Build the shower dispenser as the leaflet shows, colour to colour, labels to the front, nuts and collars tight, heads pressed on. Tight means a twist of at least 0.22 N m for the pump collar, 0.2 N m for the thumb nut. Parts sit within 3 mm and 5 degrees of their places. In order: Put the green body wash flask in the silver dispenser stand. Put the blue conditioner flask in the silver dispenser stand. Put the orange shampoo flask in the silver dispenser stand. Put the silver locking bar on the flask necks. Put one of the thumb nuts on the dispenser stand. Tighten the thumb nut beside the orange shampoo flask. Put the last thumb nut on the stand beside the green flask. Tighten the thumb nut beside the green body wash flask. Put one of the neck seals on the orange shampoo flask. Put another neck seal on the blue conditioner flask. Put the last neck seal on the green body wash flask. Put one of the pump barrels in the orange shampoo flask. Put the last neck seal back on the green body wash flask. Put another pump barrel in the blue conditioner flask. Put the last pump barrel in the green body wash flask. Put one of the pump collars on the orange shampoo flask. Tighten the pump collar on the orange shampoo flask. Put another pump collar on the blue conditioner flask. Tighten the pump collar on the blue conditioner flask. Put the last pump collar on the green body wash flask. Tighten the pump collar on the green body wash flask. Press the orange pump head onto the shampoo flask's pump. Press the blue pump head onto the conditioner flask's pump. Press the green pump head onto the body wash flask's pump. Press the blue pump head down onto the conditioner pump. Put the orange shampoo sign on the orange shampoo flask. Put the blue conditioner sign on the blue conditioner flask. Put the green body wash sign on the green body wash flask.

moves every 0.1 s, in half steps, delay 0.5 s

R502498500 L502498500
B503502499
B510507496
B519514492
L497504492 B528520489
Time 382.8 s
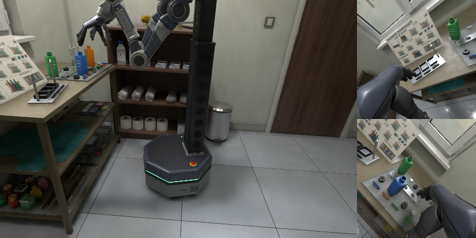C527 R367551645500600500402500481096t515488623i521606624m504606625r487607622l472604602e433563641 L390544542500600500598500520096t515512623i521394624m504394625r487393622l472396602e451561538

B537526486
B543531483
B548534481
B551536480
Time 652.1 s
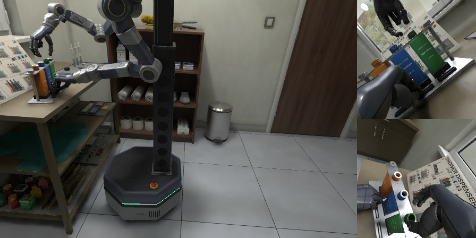C527 R324561547501600500434501425039t515520624i524573625m507574626r490540566l479539559e377542629 L341603527442582500582558500000t512452621i521452625m504447627r488453621l472451610e467566506

R494502573500538500500e533508523
R494502575500538500500
R496502577502536500500
R496504577502536500500
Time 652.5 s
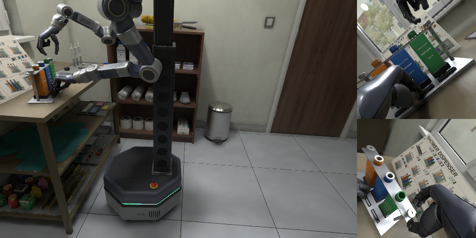C527 R323562564501600500415501447039t515520624i524573625m507574626r490540566l479539559e386546636 L341603527442582500582558500000t512452621i521452625m504447627r488453621l472451610e467566506

R496506575502536500500
R496506577502536500500e528506513
R494504577500538500500e526504513
R494504575500538502500e521504510
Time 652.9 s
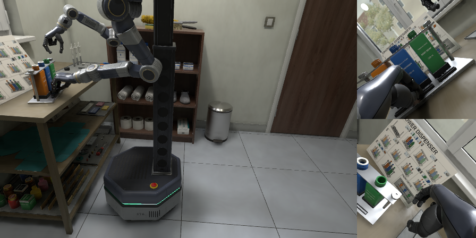C527 R321563581501600499404501473039t515520624i524573625m507574626r490540566l479539559e393549640 L341603527442582500582558500000t512452621i521452625m504447627r488453621l472451610e467566506

R492506575502536500500
R492506575502536500500
R494504573502536500500
R495504571502536500500
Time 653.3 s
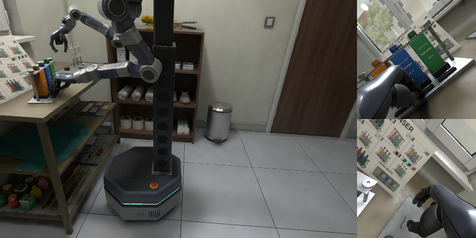C527 R320564599501600499400501501039t515520624i524573625m507574626r490540566l479539559e400550643 L341603527442582500582558500000t512452621i521452625m504447627r488453621l472451610e467566506

R493502571500538502500e505494508
R494502573500538502500
R494502575502536500500
R494502575502536500500
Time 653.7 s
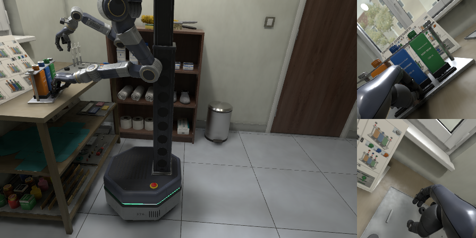C527 R318566616500600499404501529039t515520624i524573625m507574626r490540566l479539559e403551644 L341603527442582500582558500000t512452621i521452625m504447627r488453621l472451610e467566506

R494500575502536500500
R496500575500536500500e491486509
R496502573500538500500e491484509
R496504575502538500500e489484507
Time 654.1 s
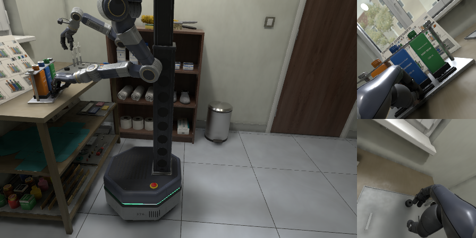C527 R316567632500600499416500555039t515520624i524573625m507574626r490540566l479539559e403550645 L341603527442582500582558500000t512452621i521452625m504447627r488453621l472451610e467566506

R496504573502536502500e486484505
R496508573502536502500
R496510575502538500500
R495518571502536500500
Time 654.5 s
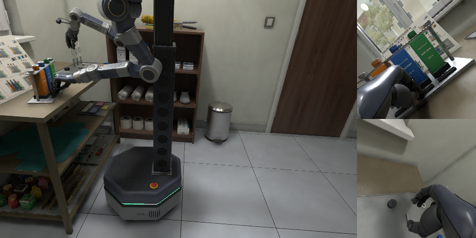C527 R315568650500600499435501576039t515520624i524573625m507574626r490540566l479539559e402548647 L341603527442582500582558500000t512452621i521452625m504447627r488453621l472451610e467566506

R495524567502536500500
R496532561500536500500
R498538557500536502500
R499544544502528502500
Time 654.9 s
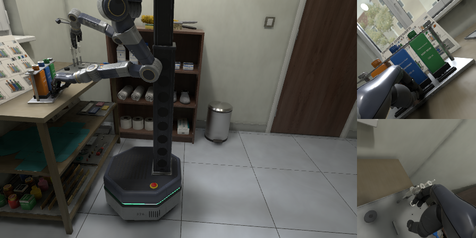C527 R313570666500600500459500591039t515520624i524573625m507574626r490540566l479539559e398544647 L341603527442582500582558500000t512452621i521452625m504447627r488453621l472451610e467566506

R497548530502518500500e485494492
R498548518502510500500e491496495
R501542508
R502528502
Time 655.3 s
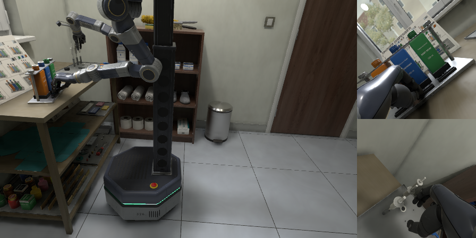C527 R312576681500600499486501599039t515520624i524573625m507574626r490540566l479539559e392541646 L341603527442582500582558500000t512452621i521452625m504447627r488453621l472451610e467566506

R502512500
R502500498
hold
hold
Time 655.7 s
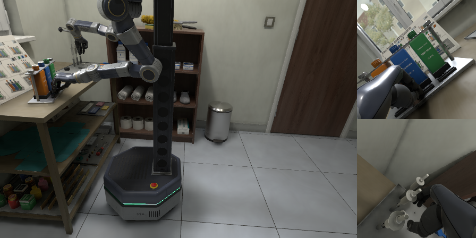C527 R311587688500600500498500600039t515520624i524573625m507574626r490540566l479539559e389540645 L341603527442582500582558500000t512452621i521452625m504447627r488453621l472451610e467566506

hold
hold
R500496496
hold
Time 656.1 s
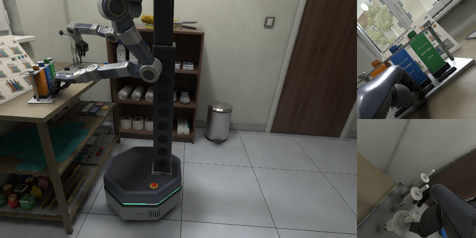C527 R311590688500600500498500600039t515520624i524573625m507574626r490540566l479539559e389541644 L341603527442582500582558500000t512452621i521452625m504447627r488453621l472451610e467566506

R502496498
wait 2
R504502502500504504500
R506504503501508508500
R506504503501508510500
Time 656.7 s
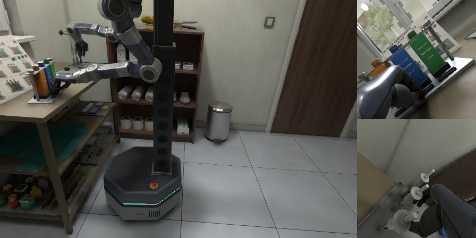C527 R311589688500600500498500600039t515520624i524573625m507574626r490540566l479539559e389541644 L341603527442582500582558500000t512452621i521452625m504447627r488453621l472451610e467566506

R506506503499508510500
R507506505499510510500
R505504506501508508500
R504502502500504504500
R502500500500502502500
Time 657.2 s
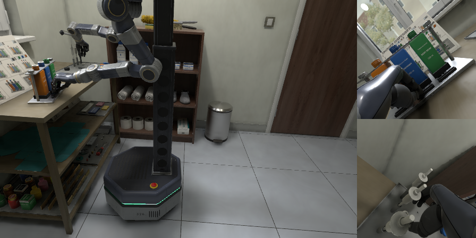C527 R312590689495600501503499600039t515520624i524573625m507574626r490540566l479539559e391543644 L341603527442582500582558500000t512452621i521452625m504447627r488453621l472451610e467566506

hold
R502498498
R502500498
R502508496500498502500
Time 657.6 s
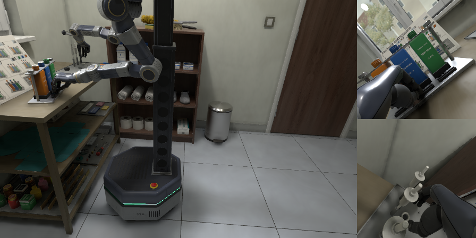C527 R312592690490599501508500600039t515520624i524573625m507574626r490540566l479539559e393544644 L341603527442582500582558500000t512452621i521452625m504447627r488453621l472451610e467566506

R499516494500496504500
R501522494
R502526496
R502530498
R502528500
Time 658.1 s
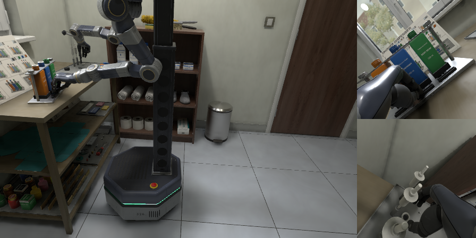C527 R312592690489599501508500600039t515520624i524573625m507574626r490540566l479539559e393545644 L341603527442582500582558500000t512452621i521452625m504447627r488453621l472451610e467566506

R502524500
R502518498
R502514498
R502508498
